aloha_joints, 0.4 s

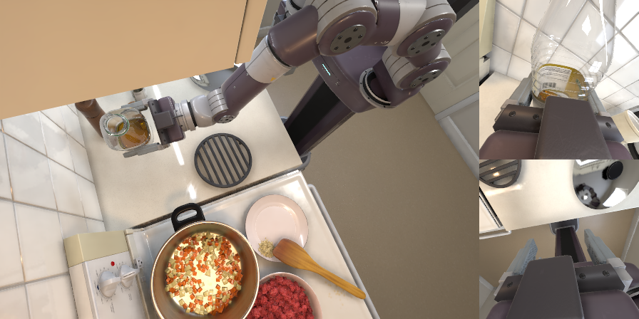R joints -42 9 7 124 0 39 42, 287 12 224, 0 0 -100, 0 -100 0, 94. L joints -9 47 25 78 5 -51 20, 718 106 204, 98 -8 -16, -1 -92 39, 80. Torso joints 829. Camera 643 380 706, -26 -25 -93, -91 38 16
[-0.151, 0.826, 0.438, 1.365, 0.094, -0.898, 0.354, 0.85, -0.729, 0.163, 0.127, 2.173, 0.000, 0.680, 0.729, 1.00, 0.829]

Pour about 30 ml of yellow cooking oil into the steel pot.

[-0.129, 0.756, 0.491, 1.441, 0.124, -0.991, 0.625, 0.75, -0.729, 0.163, 0.127, 2.173, -0.001, 0.679, 0.730, 1.00, 0.829]
